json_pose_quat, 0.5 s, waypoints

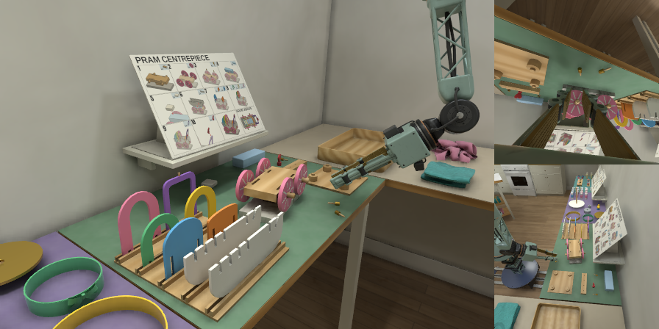R 634 -168 88, 75 28 -60, -32 95 4, 30. Base. Camera 302 731 462, 57 -75 -34, -80 -61 0
{"arm": {"position": [0.634, -0.168, 0.088], "rotation": [0.439, -0.139, 0.883, 0.090], "gripper": 0.030}, "base": [0.000, 0.000, 0.000]}

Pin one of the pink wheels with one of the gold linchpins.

{"arm": {"position": [0.562, -0.211, 0.038], "rotation": [0.668, -0.198, 0.691, 0.193]}}
